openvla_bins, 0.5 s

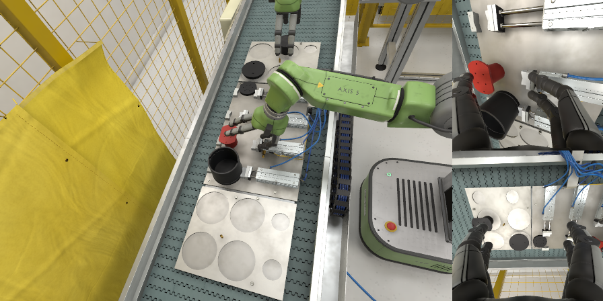R 187 -349 786, 19 52 83, -27 84 -47, 126, tips 18 -74 147, 18 74 147, -18 74 147, -18 -74 147. L 99 -32 781, -14 44 88, 95 30 0, 84, tips 18 8 146, 18 -92 137, -18 -96 135, -18 8 147. Camera 695, -18 -52 -83

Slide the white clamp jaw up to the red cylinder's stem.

129 128 127 128 128 128 255 128 128 128 128 128 128 128 128 128 128 128 128 118 129 137 128 128 128 171 128 129 128 128 128 128 128 133 131 128 128 128
